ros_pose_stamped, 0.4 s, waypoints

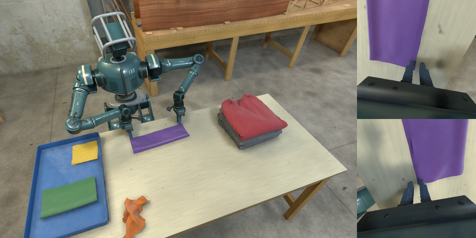R 294 -35 822, 20 1 -98, 98 5 20, 16. L 272 323 823, 20 -7 -98, -98 -4 -20, 16. Base. Camera 1320 -39 1938, -68 23 -70, 32 95 0
right_pose: {position: {x: 0.2944, y: -0.0349, z: 0.8223}, orientation: {x: 0.687, y: 0.720, z: 0.071, w: 0.068}}
right_gripper: {position: 0.0156}
left_pose: {position: {x: 0.2718, y: 0.3227, z: 0.8230}, orientation: {x: -0.716, y: 0.689, z: -0.097, w: 0.047}}
left_gripper: {position: 0.0161}
base: {forward: 0.0000, left: 0.0000, turn_left: 0.000}

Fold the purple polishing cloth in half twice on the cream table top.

right_pose: {position: {x: 0.2793, y: -0.0351, z: 0.8264}, orientation: {x: 0.690, y: 0.723, z: 0.024, w: 0.026}}
right_gripper: {position: 0.0296}
left_pose: {position: {x: 0.2548, y: 0.3211, z: 0.8264}, orientation: {x: -0.721, y: 0.690, z: -0.054, w: -0.001}}
left_gripper: {position: 0.0301}
base: {forward: 0.0000, left: 0.0003, turn_left: 0.000}
